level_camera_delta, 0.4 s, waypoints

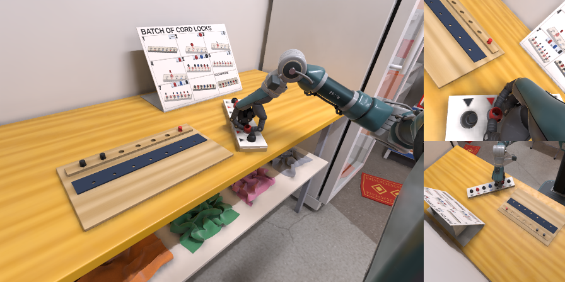R 123 345 606, 6 99 -13, -88 11 46, 11, tips 17 28 107, 18 63 107, 6 45 64, -10 42 57, -21 42 52. Base. Camera 367, 2 53 84, 100 -4 0

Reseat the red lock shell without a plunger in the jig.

R500501500499500500503t500497500i500502500m500500500r500500500l500500500 B500500500
